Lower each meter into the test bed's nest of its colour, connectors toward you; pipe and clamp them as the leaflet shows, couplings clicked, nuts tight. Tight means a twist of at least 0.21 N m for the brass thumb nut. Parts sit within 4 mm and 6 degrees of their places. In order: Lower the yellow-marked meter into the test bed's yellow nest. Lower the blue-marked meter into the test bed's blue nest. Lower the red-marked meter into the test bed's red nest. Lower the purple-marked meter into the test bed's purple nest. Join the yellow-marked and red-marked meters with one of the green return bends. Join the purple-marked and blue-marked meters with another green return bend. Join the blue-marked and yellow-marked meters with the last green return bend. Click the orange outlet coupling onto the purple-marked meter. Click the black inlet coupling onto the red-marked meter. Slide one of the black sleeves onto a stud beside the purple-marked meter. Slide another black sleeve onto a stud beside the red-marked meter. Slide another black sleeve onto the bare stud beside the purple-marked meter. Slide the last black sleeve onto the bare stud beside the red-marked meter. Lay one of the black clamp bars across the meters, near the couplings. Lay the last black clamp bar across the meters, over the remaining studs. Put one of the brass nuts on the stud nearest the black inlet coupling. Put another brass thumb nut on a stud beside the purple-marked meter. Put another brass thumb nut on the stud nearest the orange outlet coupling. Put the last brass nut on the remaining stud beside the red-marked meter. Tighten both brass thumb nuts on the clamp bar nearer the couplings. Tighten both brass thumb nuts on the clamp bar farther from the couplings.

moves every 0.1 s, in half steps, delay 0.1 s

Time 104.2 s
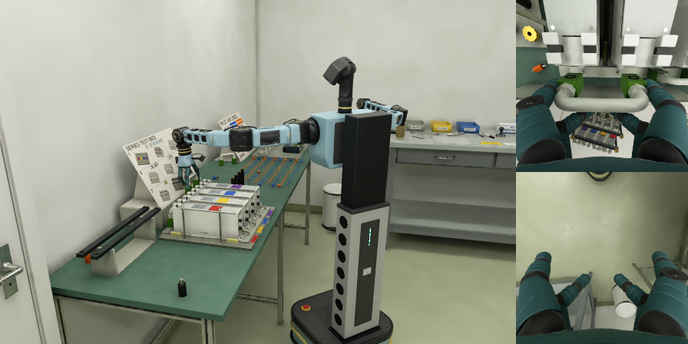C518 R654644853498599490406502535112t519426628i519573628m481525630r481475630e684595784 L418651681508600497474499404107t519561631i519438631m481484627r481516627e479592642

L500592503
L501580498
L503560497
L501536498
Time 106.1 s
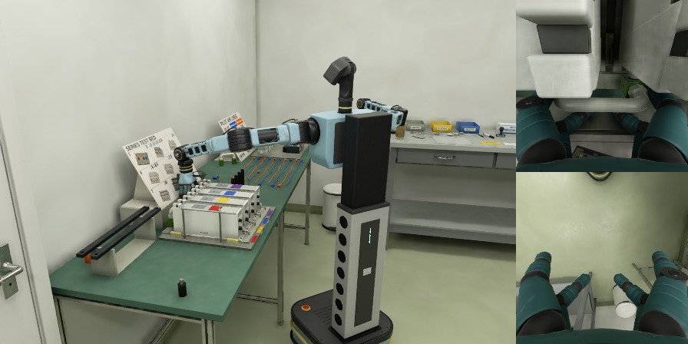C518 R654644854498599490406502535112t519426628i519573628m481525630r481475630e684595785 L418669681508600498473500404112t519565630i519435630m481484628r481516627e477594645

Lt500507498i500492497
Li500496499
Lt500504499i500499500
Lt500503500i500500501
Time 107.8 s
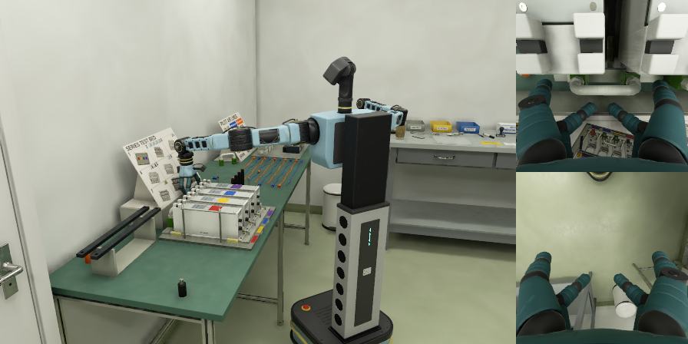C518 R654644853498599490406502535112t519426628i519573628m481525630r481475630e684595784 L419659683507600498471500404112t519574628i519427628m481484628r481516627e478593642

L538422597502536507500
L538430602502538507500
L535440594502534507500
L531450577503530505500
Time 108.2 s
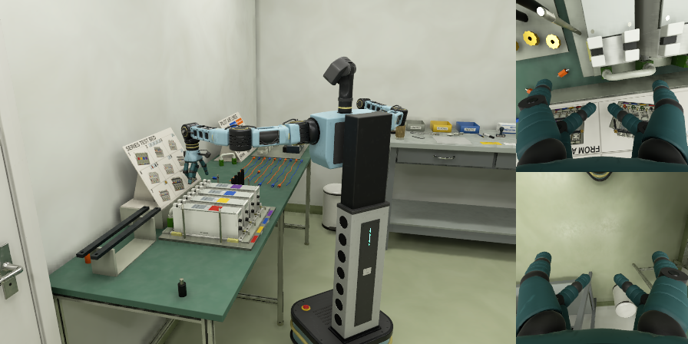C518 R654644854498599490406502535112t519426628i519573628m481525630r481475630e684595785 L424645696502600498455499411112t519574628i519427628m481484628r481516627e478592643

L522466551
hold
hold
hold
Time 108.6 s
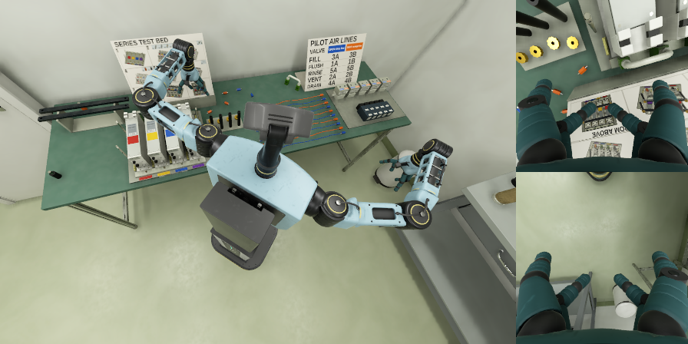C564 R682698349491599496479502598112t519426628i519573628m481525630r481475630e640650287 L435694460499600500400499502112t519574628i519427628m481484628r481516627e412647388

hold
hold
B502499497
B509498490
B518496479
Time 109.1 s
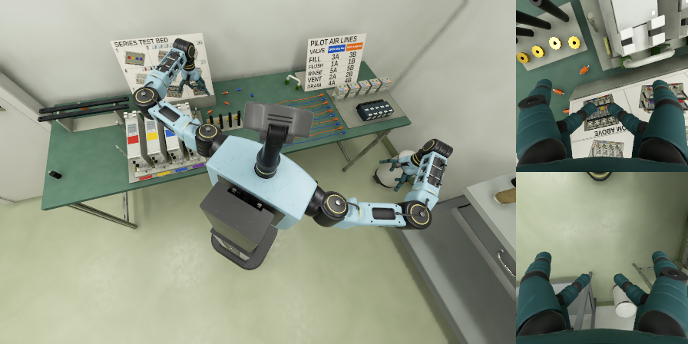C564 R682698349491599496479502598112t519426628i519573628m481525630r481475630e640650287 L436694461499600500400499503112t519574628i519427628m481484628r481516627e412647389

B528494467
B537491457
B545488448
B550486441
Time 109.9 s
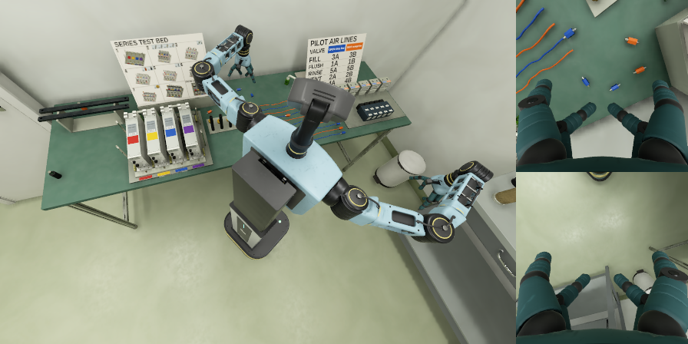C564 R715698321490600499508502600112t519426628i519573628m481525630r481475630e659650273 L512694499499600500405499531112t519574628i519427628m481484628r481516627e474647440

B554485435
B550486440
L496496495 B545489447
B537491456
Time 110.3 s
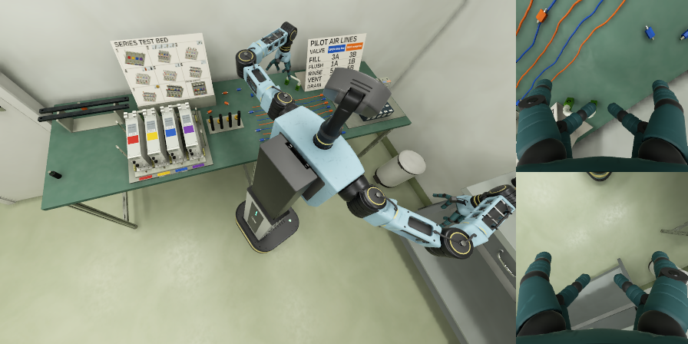C564 R731699302490599501524502597112t519426628i519573628m481525630r481475630e665650264 L558694510499600499412499547112t519574628i519427628m481484628r481516627e505647455

B529493466
B519495478
B509498489
hold
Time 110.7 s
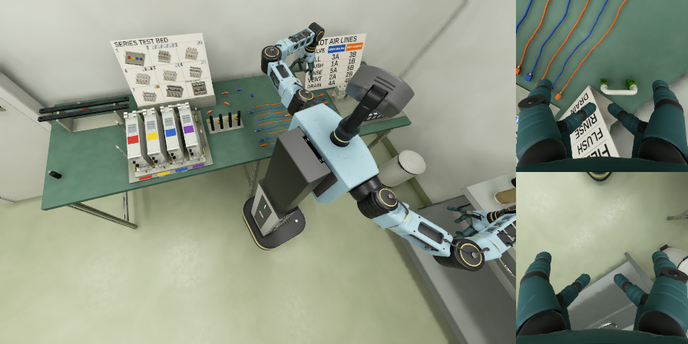C564 R738699288490599502534502594112t519426628i519573628m481525630r481475630e669650258 L589694513499600500417499556112t519574628i519427628m481484628r481516627e529647464

hold
hold
hold
hold
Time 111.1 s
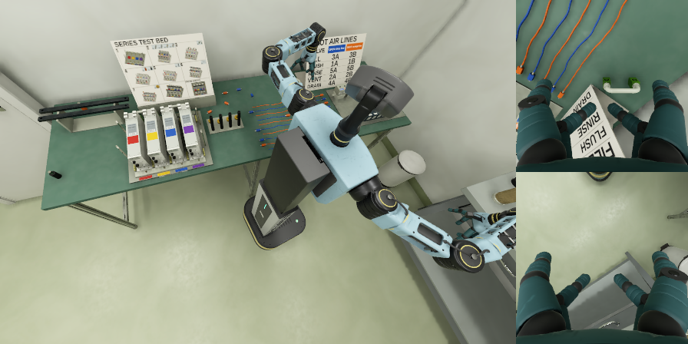C564 R737698287490600502535502594112t519426628i519573628m481525630r481475630e669650257 L589693513499600500417500556112t519574628i519427628m481484628r481516627e530647465

hold
hold
hold
hold
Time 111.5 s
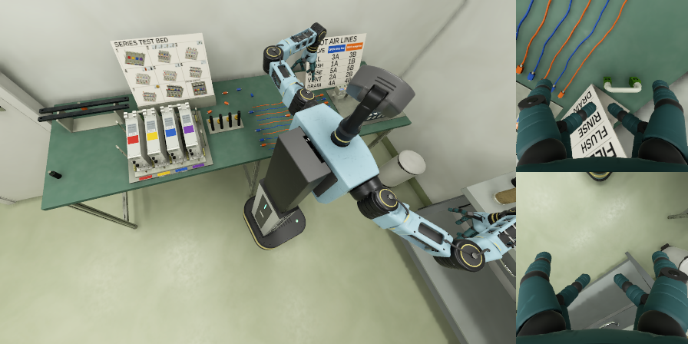C564 R738698288490599502535502594112t519426628i519573628m481525630r481475630e669650258 L589694513499600500417499556112t519574628i519427628m481484628r481516627e531647465

hold
Lt500494502i500509502m500482504r500517505
L498498499t500492503i500507503m500453504r500547505
hold
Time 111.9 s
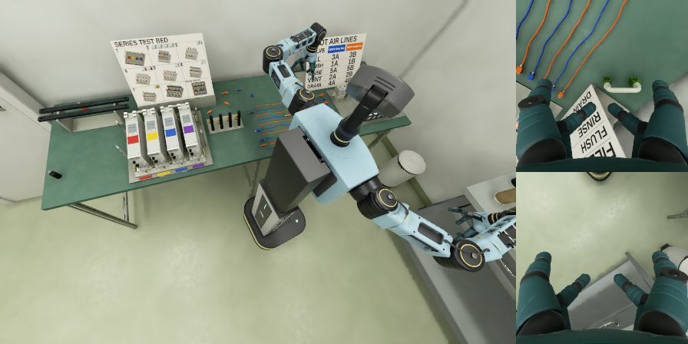C564 R738698288490599502535502594112t519426628i519573628m481525630r481475630e669650258 L589694513499600500417499556112t519571629i519430629m481477630r481522630e531647465

L496502501m500464499r500536499
L489522514
L481548528
L469574544
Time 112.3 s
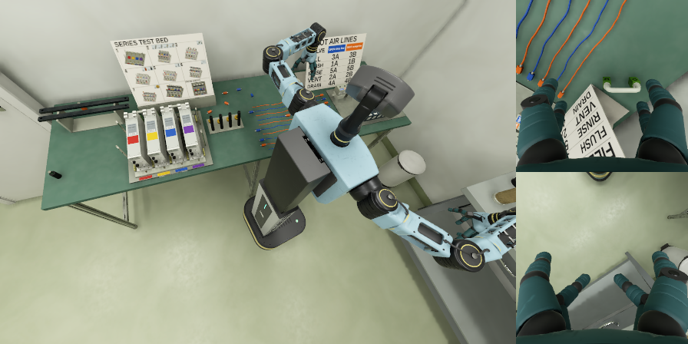C564 R738698287490599502535502594112t519426628i519573628m481525630r481475630e669650258 L589695514499600500417499556112t519566631i519434631m481436632r481564632e531647465

L462590555
L458600556
L459600554
L470598540
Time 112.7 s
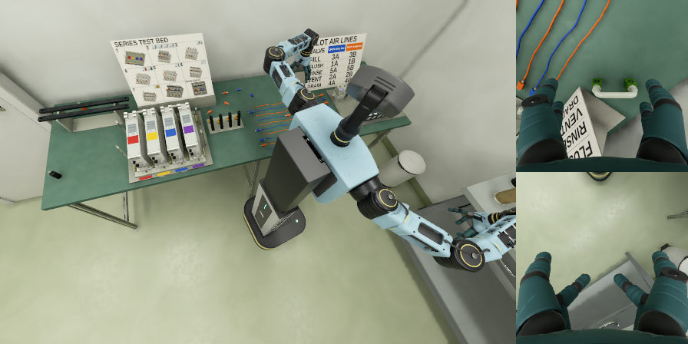C564 R738698288490599502535502594112t519426628i519573628m481525630r481475630e669650258 L584709522499600499417500556112t519566631i519434631m481434632r481565631e534649466

L481594526
L491586511
L495576504
L498552499
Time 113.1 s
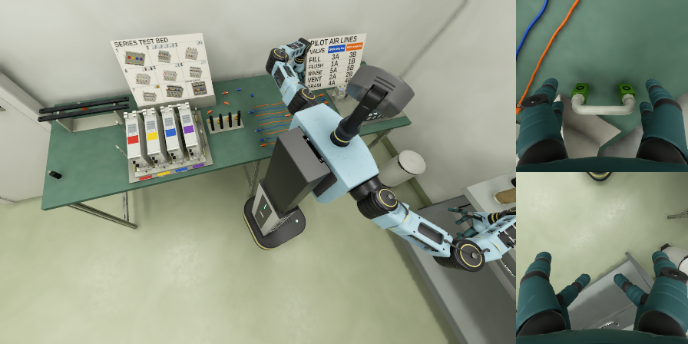C564 R738698288490599502535502594112t519426628i519573628m481525630r481475630e669650258 L581724527499600499417500556112t519566631i519434631m481434632r481565631e538652467

L498530499502498499500
hold
hold
hold
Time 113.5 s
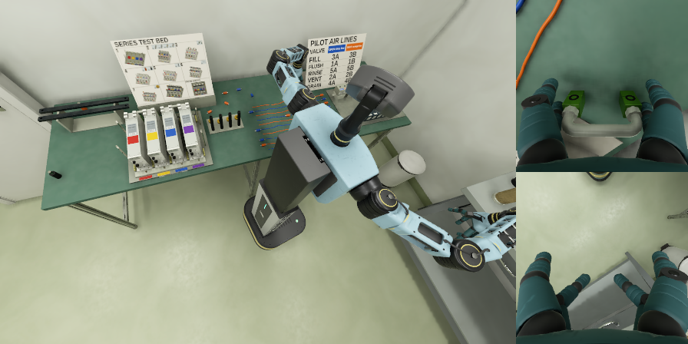C564 R738698288490599502535502594112t519426628i519573628m481525630r481475630e669650258 L581729527499600500417499555112t519566631i519434631m481434631r481566631e538652468

hold
Lt500495500i500505500m500505500r500495500
hold
Lt500495500m500501500r500501500
Lt500495500i500504500m500499500r500501501
Lt500495500i500504500r500501501
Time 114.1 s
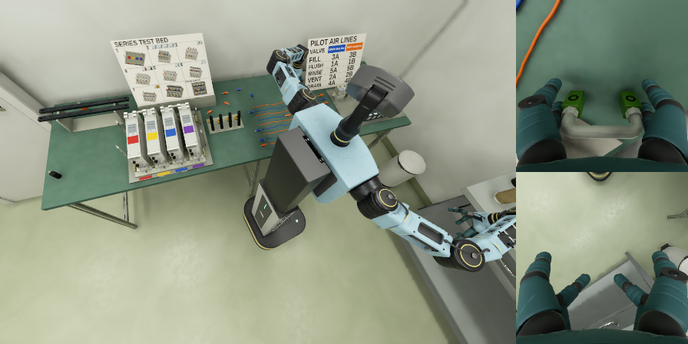C564 R738698288490599502535502594112t519426628i519573628m481525630r481475630e669650258 L581729527499600500417499555104t519560631i519439631m481435631r481566631e538652468

Li500504500m500499500
Lt500499500i500501500m500502501r500498501
Lt500497501i500505502m500509503r500492503
Lt500492501i500513502m500517504r500484504
Lt500487502i500521503m500524505r500476505
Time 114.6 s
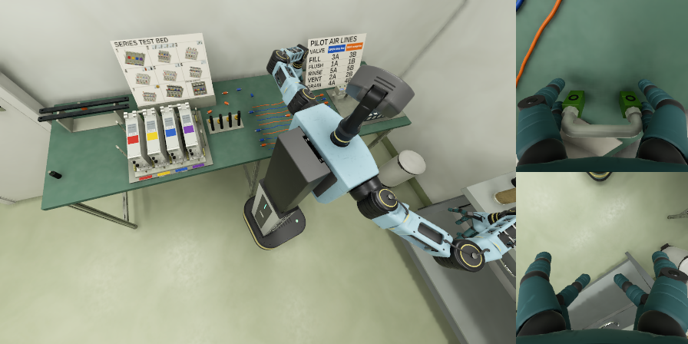C564 R738698288490599502535502594112t519426628i519573628m481525630r481475630e669650258 L581729527499600500417499555095t519555632i519444632m481436632r481565632e538652468

hold
Lt500493501i500512501
Li500505500
Lt500512498i500482497m500506499r500492499
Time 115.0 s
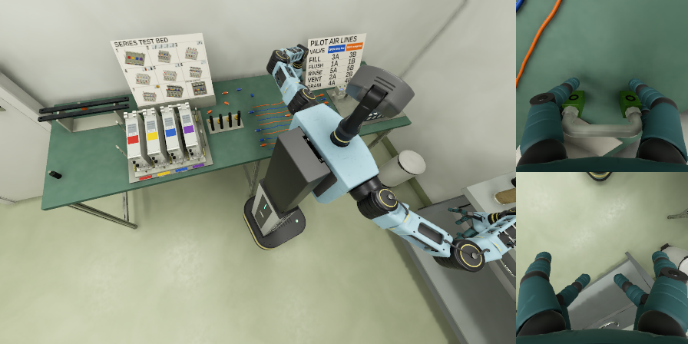C564 R738698288490599502535502594112t519426628i519573628m481525630r481475630e669650258 L581729527499600500417500555065t519543633i519462635m481437632r481563632e538652468

Lm500507499r500491498
Li500483497m500509498r500490498
Lm500512499r500489499
Lm500513500r500488500
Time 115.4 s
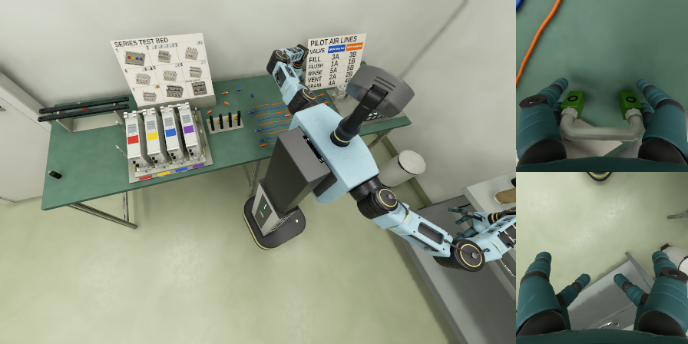C564 R738698288490599502535502594112t519426628i519573628m481525630r481475630e669650258 L581729527499600500417499555093t519555631i519446632m481437629r481562629e538653468

Lm500514501r500487501
Lm500515503r500486503
Lm500515504r500485504
L501492496m500517504r500484504
L509466489500498500500r500482505
L524442476500494500500m500519505r500481505
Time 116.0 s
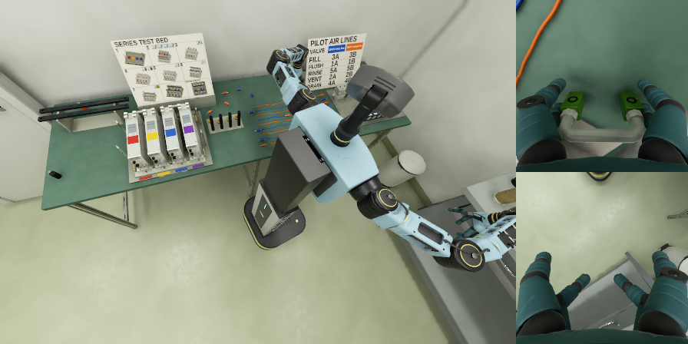C564 R738698288490599502535502594112t519426628i519573628m481525630r481475630e669650258 L581729527499600500417499555095t519555631i519444631m481439628r481562628e538652468

L551434452500486500500m500520505r500480505
L577440428500478500500m500521505r500479505
L595452410500474500500m500522505r500477505
L604460399500472500500m500523504r500476504
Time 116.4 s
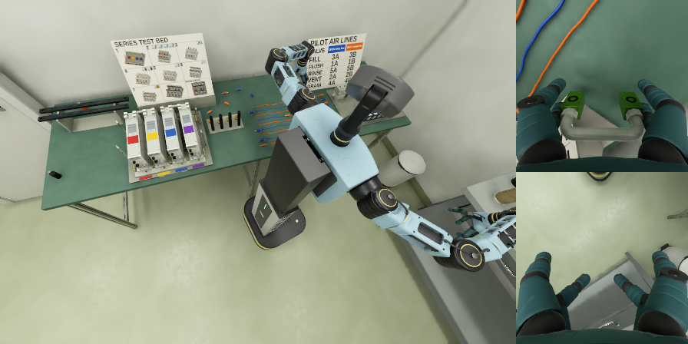C564 R738698288490599502535502594112t519426628i519573628m481525630r481475630e669650258 L589720519499600500413499549095t519556631i519444631m481439629r481562629e536650467

L605464396500470500500m500524504r500475504
L607464396500470500500m500526504r500474504
L605464396498470499500m500527504r500473504
L605464396498470499500m500528504r500472504
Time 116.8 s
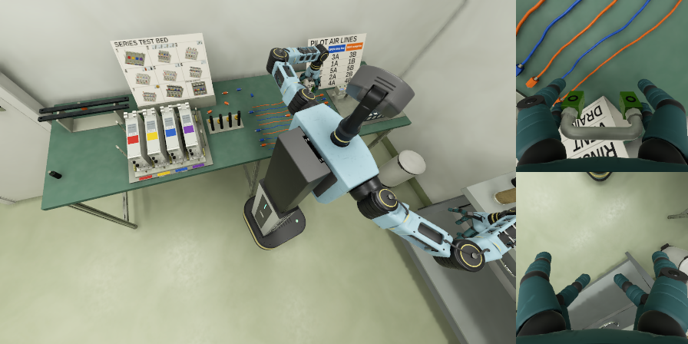C564 R738698288490599502535502594112t519426628i519573628m481525630r481475630e669650258 L606714504499600501406498534095t519556631i519444631m481438630r481561630e539651468

L607466394498470499500m500529504r500471503e561506516
L608466393499470498500m500530504r500470503e571506515
L608466393500470500500m500531503r500469503e581500514
L607466394500470500500m500533503r500468503e588504510
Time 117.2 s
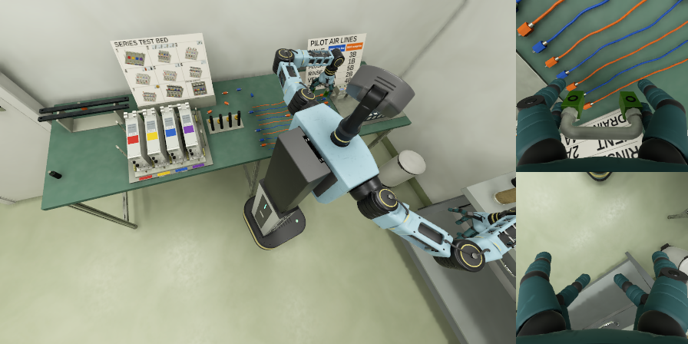C564 R738698288490599502535502594112t519426628i519573628m481525630r481475630e669650258 L621709491499600500402499521095t519556631i519444631m481438630r481561630e546651470

L605464396500470500500m500534503
L605466396499472498500m500535503r500466502
L605466396499472498500m500536502r500465502
L605468396499470498500m500537502r500464502
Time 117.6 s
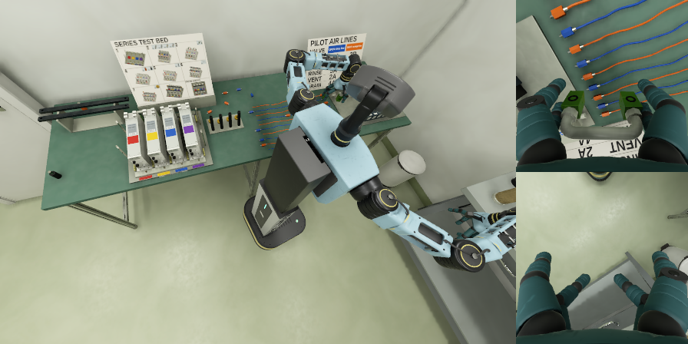C564 R738698287490599502535502594112t519426628i519573628m481525630r481475630e669650258 L640704473499600500400499503095t519556631i519444631m481438630r481561630e564652471

L605466396499470498500m500538502
L608466398499470498500m500539501r500463501e621490471
L608466398499470498500m500540501r500462501
L604466399499472498500m500541501r500461501
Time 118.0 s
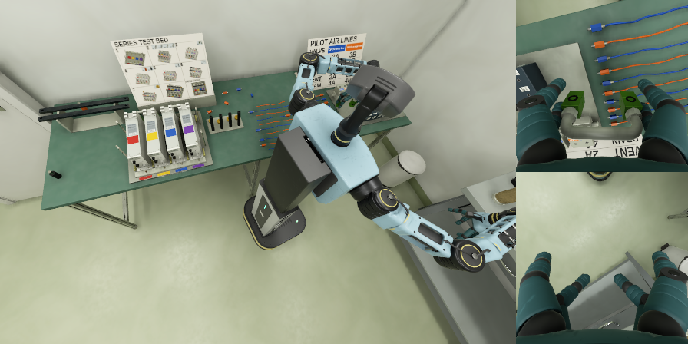C564 R738698287490599502535502594112t519426628i519573628m481525630r481475630e669650257 L655699459499600500401499488095t519556631i519444631m481439630r481561630e577652468

L592468409499474498500r500460501
L576474424499478498500m500542500r500459500
L548482451m500543500r500458500
L524490474r500457500
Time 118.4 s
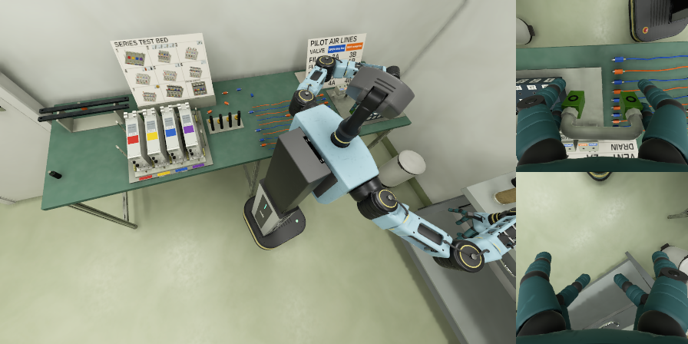C564 R738699287490599502535502594112t519426628i519573628m481525630r481475630e669650257 L672694444498600499404498473095t519556631i519444631m481439630r481561630e597650460

Lm500544500
Lr500456500
Lm500545500r500455500
hold
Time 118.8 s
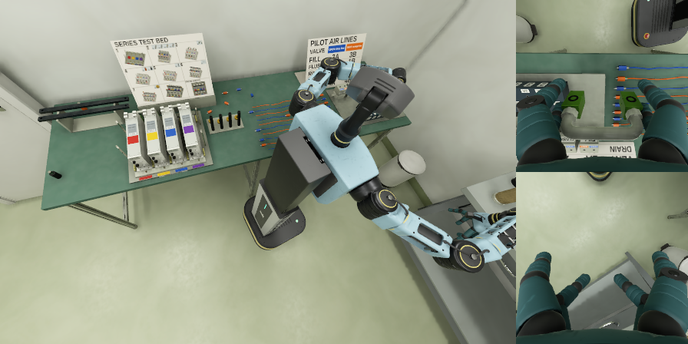C564 R738698287490599502535502594112t519426628i519573628m481525630r481475630e669650257 L674693442499600499404499471095t519556631i519444631m481439630r481561630e598650459

Lm500546500r500454500
Lr500453500
L494500502m500547500r500452500
L493500504m500548500
Lm500548499r500451499
Lm500549499
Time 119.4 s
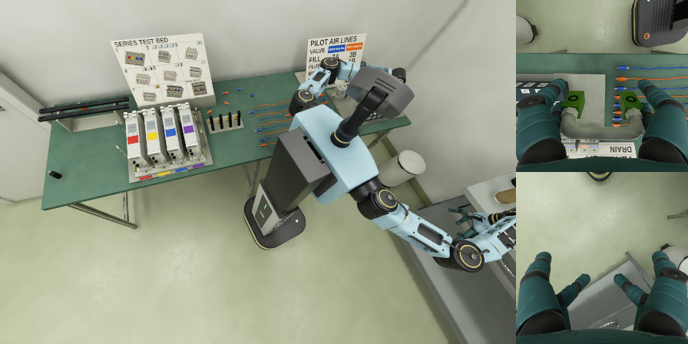C564 R738699287490599502535502594112t519426628i519573628m481525630r481475630e669650257 L674694442499600499404499471095t519556631i519444631m481439630r481561630e597650459

L496498501
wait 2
Lt500501501i500501501
Lm500530503r500470503
Lt500501501
Lt500503500i500499500
Lt500504500
Lt500504500
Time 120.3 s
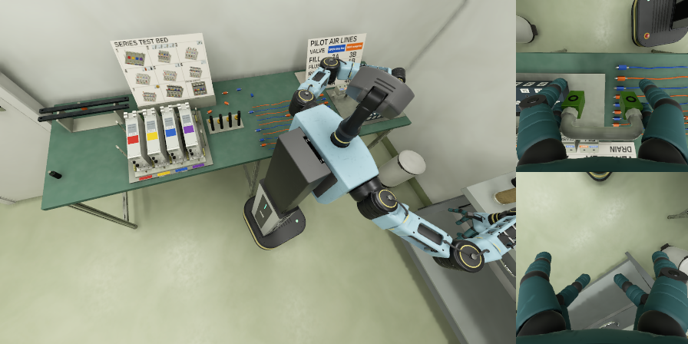C564 R738699287490599502535502594112t519426628i519573628m481525630r481475630e669650257 L674694442499600499404499471097t519558632i519444632m481439630r481561630e597650459

Lt500504499i500499500m500518503r500482503
hold
hold
B499500500
B496501500
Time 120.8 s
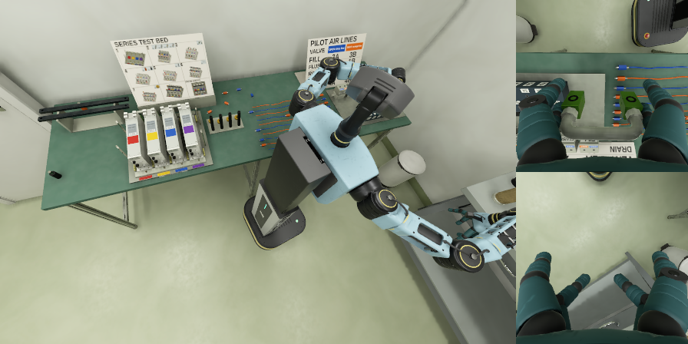C564 R738699287490599502535502594112t519426628i519573628m481525630r481475630e669650257 L674694442499600499404499471103t519563631i519443632m481438630r481562629e597650459

B490502500
B485503500
Lt500503500i500499500 B479504500
B475504500
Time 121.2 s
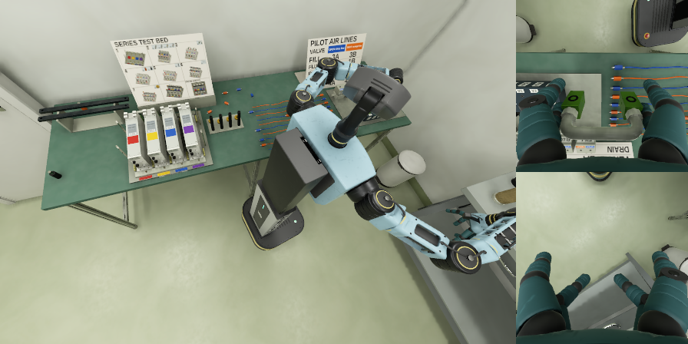C564 R734699286490599502535502594112t519426628i519573628m481525630r481475630e665650256 L669694441499600499404499471104t519563631i519443632m481438630r481562629e594650459

B469505500
Li500499500m500511502r500489502 B465506500
B460508499
Li500499500 B456508499
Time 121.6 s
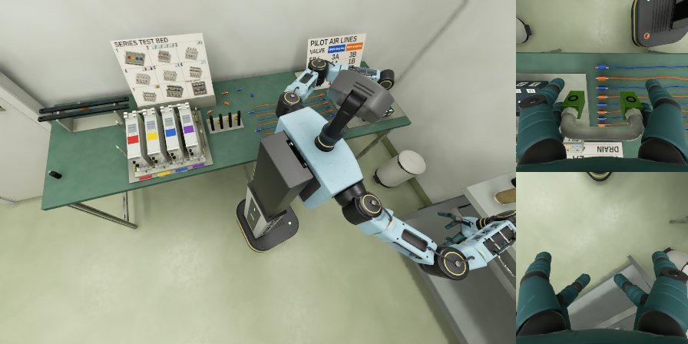C564 R719699281490599502535502594112t519426628i519573628m481525630r481475630e650650251 L655694436499600499404499471108t519566631i519441632m481438629r481562629e578650454

Li500499500 B451509500
B447510500
B443511500
B440511500
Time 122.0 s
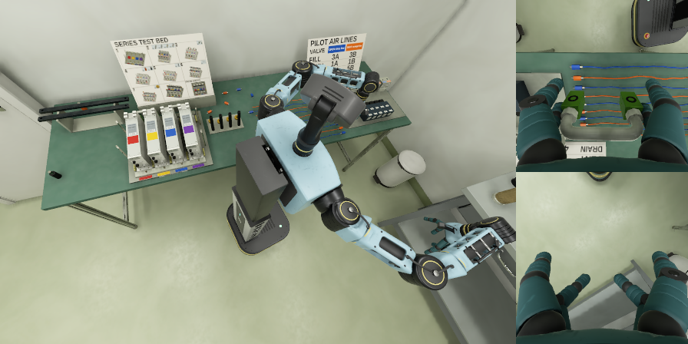C564 R698699275490599502535502594112t519426628i519573628m481525630r481475630e629650245 L634694430499600499404499471109t519566631i519440632m481438629r481562629e557650448

B436511500
B434512499
B431513499
B429513500
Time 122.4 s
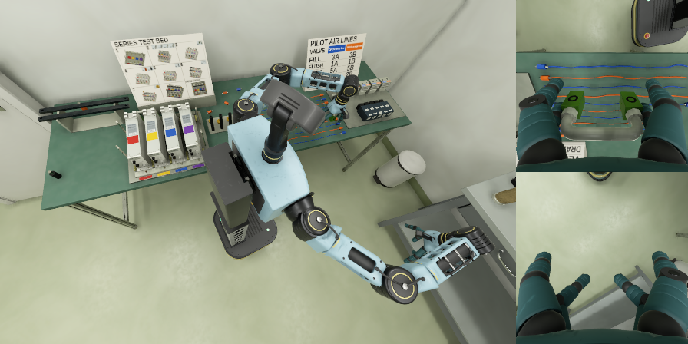C564 R672699267490599502535502594112t519426628i519573628m481525630r481475630e602650237 L608694422499600499404499471109t519566631i519440632m481438629r481562629e531650440

B426513500
B425513500
B424514499
B423514500
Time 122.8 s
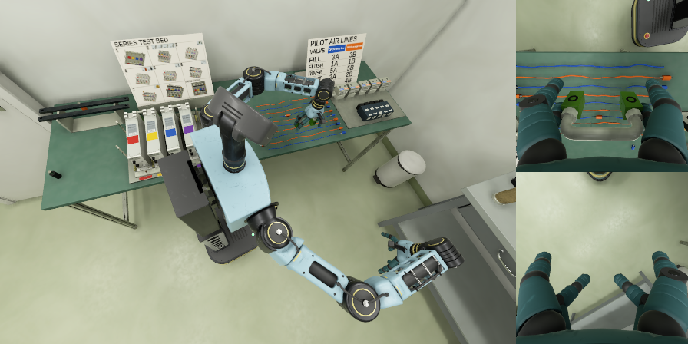C564 R646698259490599502535502594112t519426628i519573628m481525630r481475630e580650230 L581694414499600499404499471109t519566631i519440632m481438629r481562629e509650433

B422514500
B422514500
B422515499
B423514499
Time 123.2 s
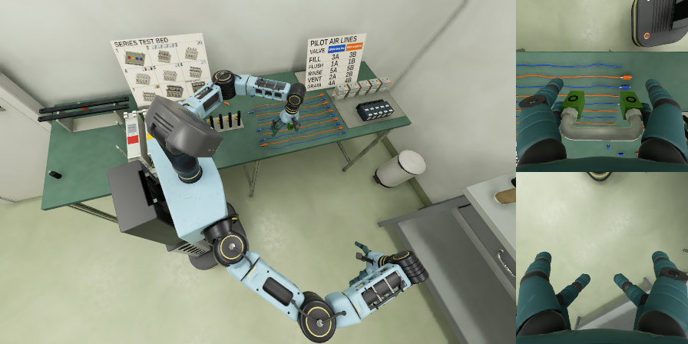C564 R610699248490599502535502594112t519426628i519573628m481525630r481475630e541650219 L546694403499600499404499471109t519566631i519440632m481438629r481562629e470650421

B424514499
B425514500
B427514500
B429513500
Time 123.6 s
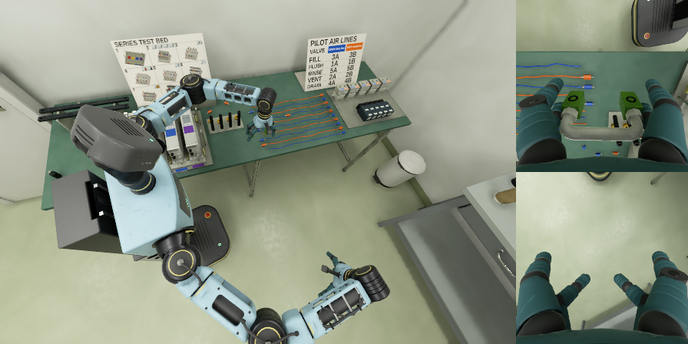C564 R584699240490599502535502594112t519426628i519573628m481525630r481475630e518650212 L520694395499600499404499472109t519566631i519440632m481438629r481562629e448650414

B431512500
B433512500
B437511499
B440511499
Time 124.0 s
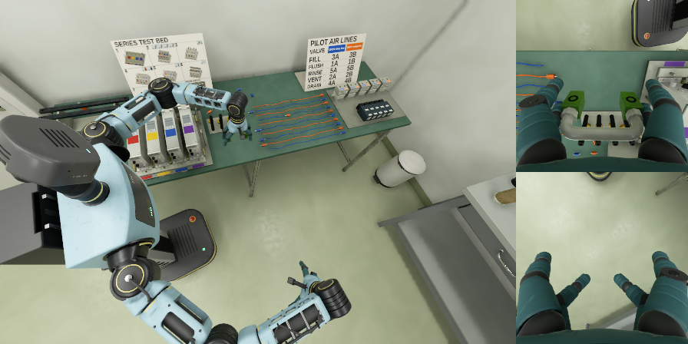C564 R553698231490599502535502594112t519426628i519573628m481525630r481475630e484650202 L489693386499600499404499472109t519566631i519440632m481438629r481562629e413650404

B444510500
B447510500
B451509500
B456508500
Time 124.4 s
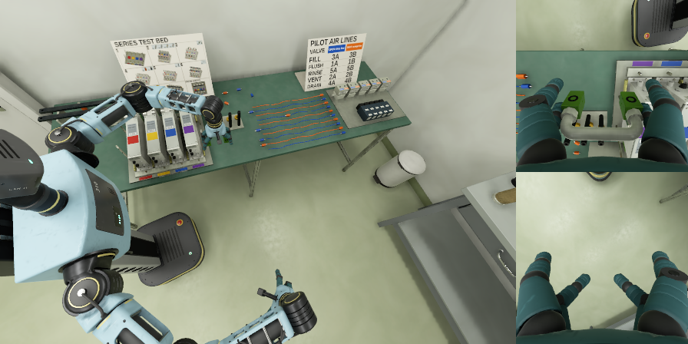C564 R531698225490599502535502594112t519426628i519573628m481525630r481475630e462650196 L468694380499600499404499472109t519566631i519440632m481438629r481562629e392650398

B461507500
B465506499
B469506499
B475505500
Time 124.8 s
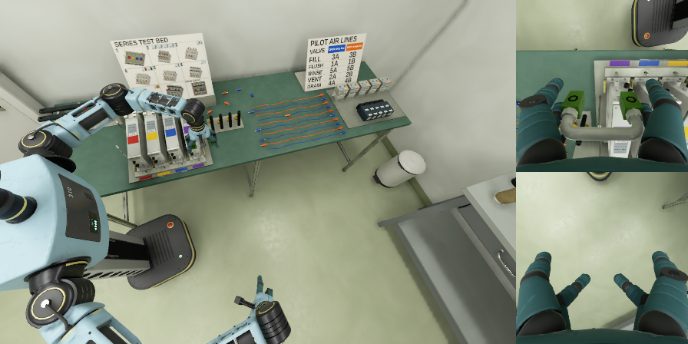C564 R518698221490599502535502594112t519426628i519573628m481525630r481475630e451650192 L455694376499600499404499472109t519566631i519440632m481438629r481562629e381650394

B480504500
B485502500
B490502500
hold
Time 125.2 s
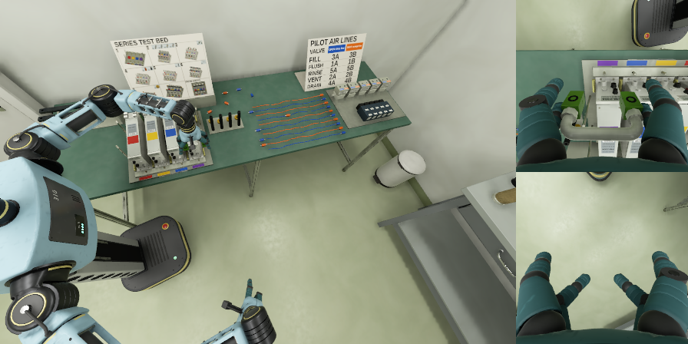C564 R510698218490599502535502594112t519426628i519573628m481525630r481475630e441650189 L447694373499600499404499472109t519566631i519440632m481438629r481562629e371650391

hold
B499500500
hold
B497500500
